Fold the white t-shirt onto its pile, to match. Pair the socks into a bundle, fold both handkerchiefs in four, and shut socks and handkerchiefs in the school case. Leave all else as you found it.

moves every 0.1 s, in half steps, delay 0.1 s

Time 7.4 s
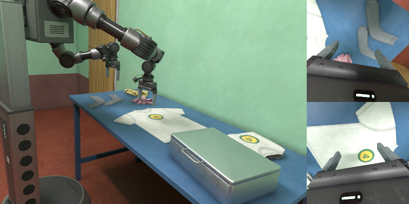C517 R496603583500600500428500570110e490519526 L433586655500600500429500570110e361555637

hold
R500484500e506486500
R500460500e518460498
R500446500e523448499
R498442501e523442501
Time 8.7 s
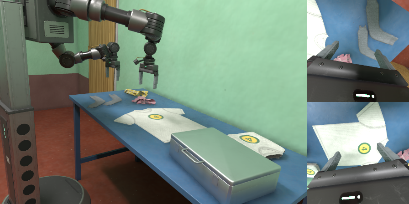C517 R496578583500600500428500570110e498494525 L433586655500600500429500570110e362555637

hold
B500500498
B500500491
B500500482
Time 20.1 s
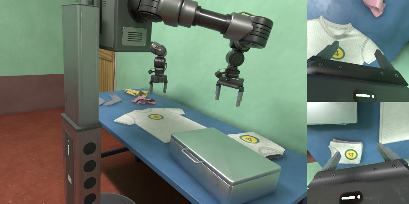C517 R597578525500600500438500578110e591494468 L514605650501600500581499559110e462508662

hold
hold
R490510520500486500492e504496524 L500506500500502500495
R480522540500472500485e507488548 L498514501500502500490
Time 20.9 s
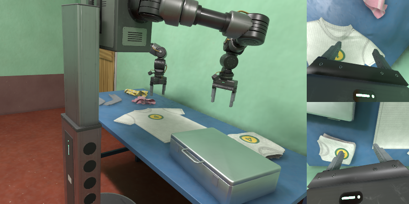C517 R593584534500600500422500562088e592492479 L514609650500600500581500558095e463510661

R479530539502468499500e495516544 L499516498
R481530538502468499493 L500516500500498500495
R480532536500470500500 L500518500
R482534533500470500495 L500518500500500500495
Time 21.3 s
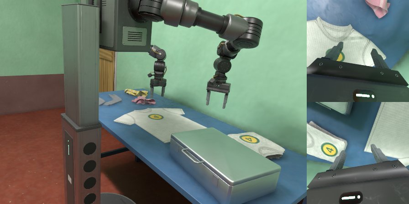C517 R588591544500600500408500540075e591496491 L515613649500600500581500559085e463513659

R485532532500470500500 L500518500
R487532530500470500495 L500516500502500499495
R485532526502470499500 L499516498
R486534521502470499495 L499516498500500500495
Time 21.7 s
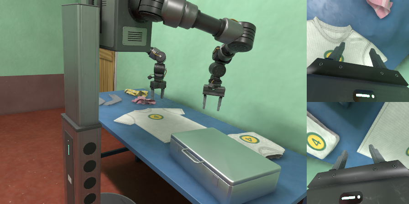C517 R585597550500600500402500521065e590500497 L515616650500600500581500559075e464514658

R491534518500470500500 L498516501
R490534516500470500496 L500518500500500500495
R492536515500472500500 L500518500
R494536513500472500496 L500516500500500500495
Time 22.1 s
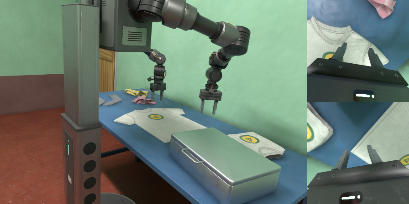C517 R582606554500600500400500496056e587505504 L514620649500600500581500559065e464517656

R494536513502472499500 L500516500
R493536511502474499496 L500516500500500500495
R494538508499474498500 L499516498
R495540510499472498497 L500518500500500500495
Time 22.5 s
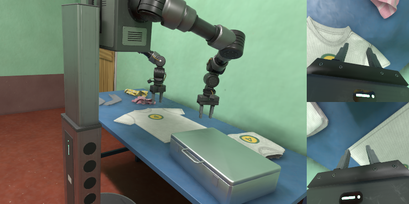C517 R581613557500600500402500478048e585508507 L514624650500600500581500559055e465519655

R496540508500474500500e487516523 L500518500
R496540508500474500500e486516521 L500516500500500500495
R498540507502474499500e485518520 L500516500
R496542506502474499495 L500516500502500499495
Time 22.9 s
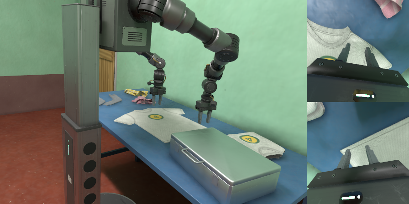C517 R580621558500600499409500459045e581512512 L514627649500600500581500559045e466521653

R497542503500476500500 L499518498
R498540501500478500500 L497516499
R500524500500486500500 L498510501
hold
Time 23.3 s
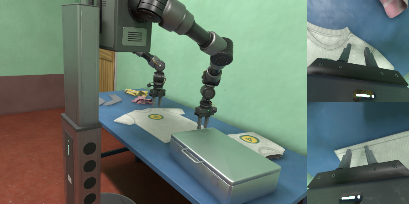C517 R580630559500600500418500443040e577517516 L514631649500600500581500559040e466523651

hold
hold
hold
R499504503 L501504502
R496508506 L501508502497500499500
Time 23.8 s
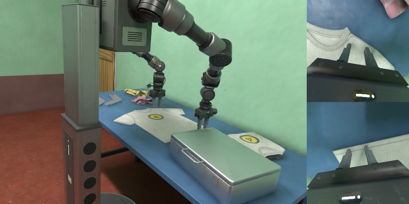C517 R580631559500600500419500441040e577518516 L514631649500600501581500559040e466524651

R494510506501500497500 L500510500
R496510506 L500508500
R497506503 L500506500
L500502500
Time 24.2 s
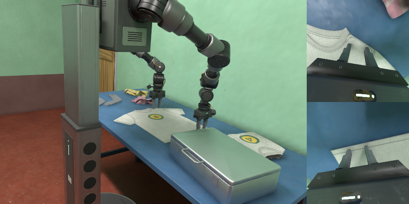C517 R579634561501600500419501442040e575519518 L514633650500600499581500559040e467525649

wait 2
R500500500
R500502500 L500502500
R500504500 L500504500
R500504500 L499506498
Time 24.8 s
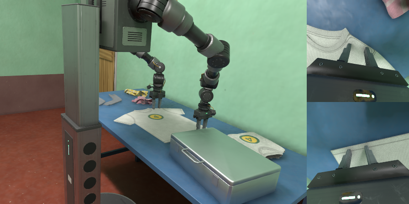C517 R579634561501600500419501442040e575520518 L515634650500600499581500559040e467525649

R500504500500500500496 L500504500500502500496
R500504500 L500504500
R500504500500500500495 L500506500500500500495
R500504500 L500506500
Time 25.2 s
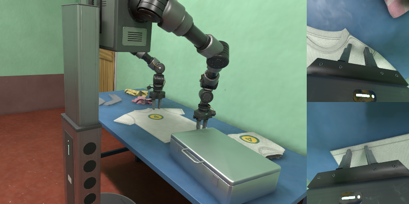C517 R579635561501600500419501442035e575520518 L515635649500600499582500558035e467526649

R500504500500500500497 L500506500500500500496
R500504500
hold
R500506500
R500506500500500500495 L500506500500500500496
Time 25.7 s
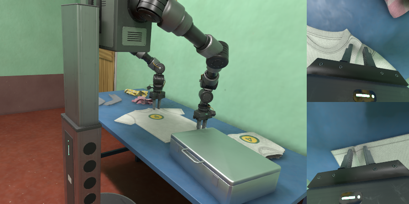C517 R579635561501600500419501442032e574520518 L515635649500600499581500558031e468526648

R500504500
R503504501500500500496 L500506500500500500495
hold
R500504500500500500496 L501504502500500500496
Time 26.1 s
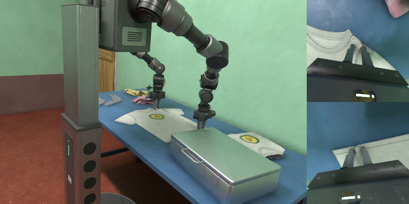C517 R579635561501600500419501441023e574520518 L514635649500600499581500558023e468526648

hold
R502506499500500500496 L500506500500500500496
hold
R500504500500500500495 L500506500500498500495
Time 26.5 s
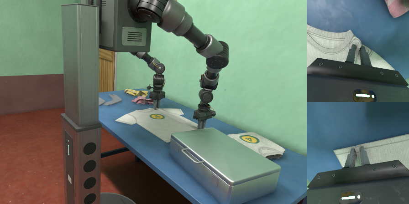C517 R579635561501600500419501441016e574520518 L515635649500600499582500558016e468526648

hold
R503506501500500500497 L500506500500500500497
hold
R500504500500500500497 L500506500500500500497
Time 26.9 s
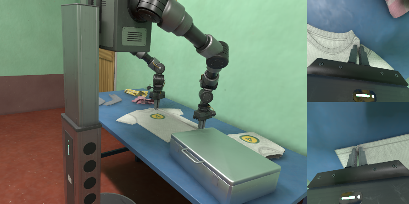C517 R579635561501600500419501441008e574520518 L515635649501600499581500558008e468526648

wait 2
R500506500
hold
R500504500 L500504500
hold
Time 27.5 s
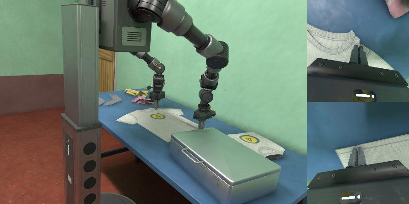C517 R579635561501600500419501441004e574521518 L515635649501600499581500558003e468526648

R500506500 L501506502
hold
hold
R500504500
